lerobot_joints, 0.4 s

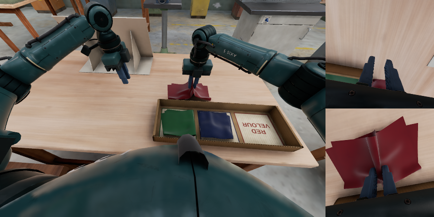R joints 83 11 -84 63 -99 91 46, 558 -46 57, 0 0 -100, 10 -99 0, 12. L joints 71 48 -58 100 85 -103 -38, 475 230 123, 2 -13 -99, 100 8 0, 21. Torso joints 360. Base. Head 10 52. Camera 103 13 441, 61 11 -79, 17 -98 0
{"right_j1.pos": 83.1, "right_j2.pos": 10.9, "right_j3.pos": -83.7, "right_j4.pos": 63.2, "right_j5.pos": -98.5, "right_j6.pos": 91.5, "right_j7.pos": 45.8, "right_grip.pos": 11, "left_j1.pos": 71.0, "left_j2.pos": 48.3, "left_j3.pos": -58.0, "left_j4.pos": 99.7, "left_j5.pos": 84.7, "left_j6.pos": -103.0, "left_j7.pos": -37.6, "left_grip.pos": 19, "t1.pos": 360.5, "forward.pos": 0.0, "left.pos": 0.0, "turn_left.pos": 0.0, "pan.pos": 10.0, "tilt.pos": 52.0}

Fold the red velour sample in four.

{"right_j1.pos": 82.3, "right_j2.pos": 10.9, "right_j3.pos": -84.0, "right_j4.pos": 62.9, "right_j5.pos": -99.0, "right_j6.pos": 90.7, "right_j7.pos": 45.2, "right_grip.pos": 8, "left_j1.pos": 71.0, "left_j2.pos": 48.3, "left_j3.pos": -58.0, "left_j4.pos": 99.7, "left_j5.pos": 84.7, "left_j6.pos": -103.0, "left_j7.pos": -37.6, "left_grip.pos": 19, "t1.pos": 360.5, "forward.pos": 0.0, "left.pos": 0.1, "turn_left.pos": 0.0, "pan.pos": 9.9, "tilt.pos": 51.9}
